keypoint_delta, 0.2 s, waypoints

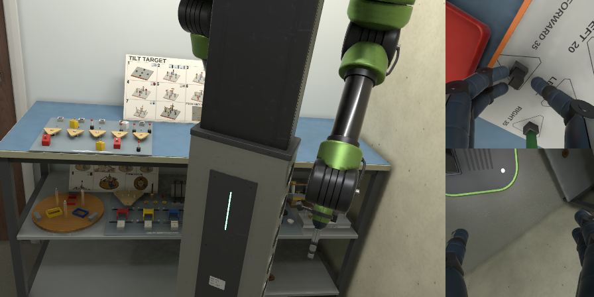R 396 751 1001, 7 98 19, 35 -20 91, 126, tips 0 -75 146, 12 74 147, -12 74 147. L 228 599 1559, 1 100 -5, -58 5 81, 27, tips 0 23 146, 12 -21 147, -12 -21 147. Base. Camera 1509, 5 42 91, 99 -12 0

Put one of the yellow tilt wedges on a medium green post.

R500500500i500500500m500500500 L496464501499500503505499497t500503500i500496500m500496500 B500500500
